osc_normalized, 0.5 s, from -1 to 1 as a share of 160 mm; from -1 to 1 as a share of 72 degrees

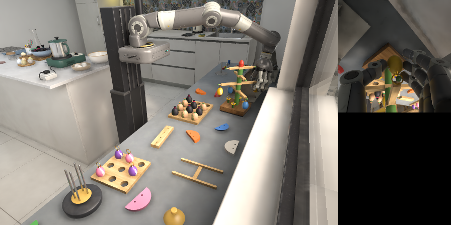R 686 280 945, -9 -28 -96, 66 -73 15, 33, tips 0 -28 176, 30 25 178, 0 28 178, -30 25 178. Base. Camera 840 -1044 1451, -45 76 -48, 87 49 -3

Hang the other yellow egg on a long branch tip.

[0.001, -0.003, 0.002, -0.001, -0.001, -0.117, 0.76, 0.000, 0.008, -0.005, 0.000, 0.000, 0.000, 0.000, -0.007, -0.001, 0.000, 0.000, 0.000, 0.000, 0.000, 0.000]
